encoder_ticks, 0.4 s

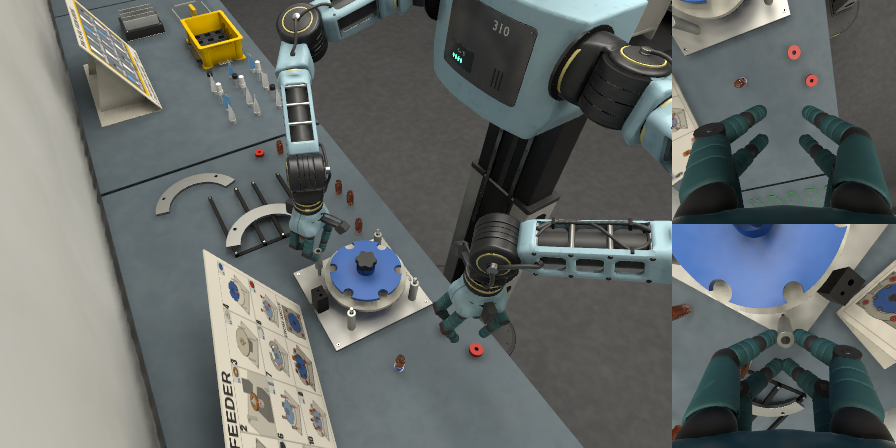R joints 75 17 -106 80 -103 67 -141, 465 -35 946, 2 1 -100, 87 50 3, 13, tips 18 -13 131, 19 16 131, -19 4 131, -19 -8 131. L joints 96 83 -120 130 75 -71 29, 340 308 1031, 0 0 -100, -94 34 0, 36, tips 18 26 131, 19 -26 131, -19 -26 131, -19 26 131. Torso joints 878. Base. Camera 714 544 1753, -31 -57 -76, -87 49 -2
2899,2236,840,2963,876,2805,441,13,18,-13,131,19,16,131,-19,4,131,-19,-8,131,3145,2989,677,3522,2899,1238,2382,36,18,26,131,19,-26,131,-19,-26,131,-19,26,131,878,0,0,2048

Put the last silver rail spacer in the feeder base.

2885,2226,834,2942,869,2792,437,0,18,-8,129,19,4,126,-19,-5,126,-19,1,127,3145,2989,677,3522,2899,1238,2382,36,18,26,131,19,-25,131,-19,-26,131,-19,26,130,878,0,0,2048
